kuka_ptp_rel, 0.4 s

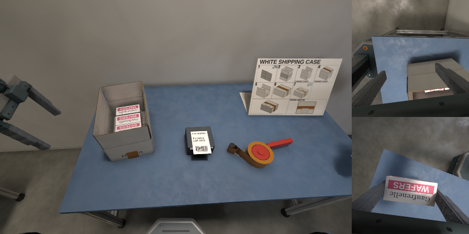R joints 71 88 -83 83 87 -89 -20, 393 -744 916, -20 -5 -98, -26 96 1, 116. L joints 77 84 -67 127 101 -89 -34, 428 405 1048, 5 -20 -98, 97 22 0, 128. Torso joints 737. Base. Head 0 50. Camera 130 -3 1458, 64 0 -77, 0 -100 0

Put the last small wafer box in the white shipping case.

R: PTP_REL {A1 0.13, A2 0.10, A3 0.10, A4 0.56, A5 -0.14, A6 -0.24, A7 0.48}
R: GRIP(111.0)
L: PTP_REL {A1 -0.16, A2 0.30, A3 -0.08, A4 -0.27, A5 0.05, A6 0.23, A7 -0.58}
SET_base({forward 0.0, left 66.8, turn_left -0.01})
